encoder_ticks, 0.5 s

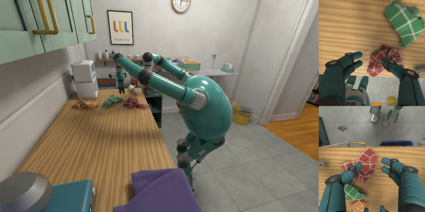R joints 139 49 -72 100 117 -99 -28, 423 -21 1051, 1 0 -100, -39 92 0, 43, tips 0 -31 145, 12 29 146, -12 30 147. L joints 138 37 -84 52 -70 102 -24, 610 57 1045, 0 0 -100, 35 -94 0, 44, tips 0 31 145, 12 -30 146, -12 -30 147. Torso joints 374. Base. Camera 236 1059 1433, 7 -89 -44, -99 -10 3
3624,2611,1227,3188,3379,922,1729,43,0,-31,145,12,29,146,-12,30,147,3614,2474,1094,2636,1248,3208,1772,44,0,31,145,12,-30,146,-12,-30,147,374,0,0,2048

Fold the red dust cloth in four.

3600,2612,1241,3195,3362,918,1635,43,0,-31,145,12,30,146,-12,30,147,3598,2432,1090,2604,1240,3187,1774,44,0,31,145,12,-30,146,-12,-30,147,374,0,0,2048
